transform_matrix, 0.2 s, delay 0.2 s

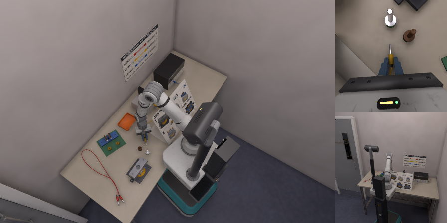R 370 170 16, -30 16 -94, 48 88 0, 15. Base. Camera -223 582 1592, 35 -38 -85, -70 -71 3
matrix: -0.823 0.481 -0.302 0.370 0.453 0.877 0.163 0.170 0.343 -0.003 -0.939 0.016; gripper: 0.015
base: 0.000 0.000 0.000

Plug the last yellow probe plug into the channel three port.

matrix: -0.823 0.481 -0.302 0.369 0.452 0.877 0.163 0.171 0.343 -0.002 -0.939 0.023; gripper: 0.000
